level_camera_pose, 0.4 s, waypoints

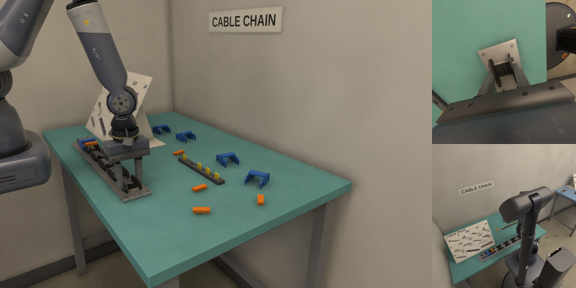R -233 382 773, -1 100 0, -81 -1 -59, 41. Base. Camera 414, 0 33 94, 100 -1 0
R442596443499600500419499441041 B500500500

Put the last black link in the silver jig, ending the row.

R442596443499600500419499441031
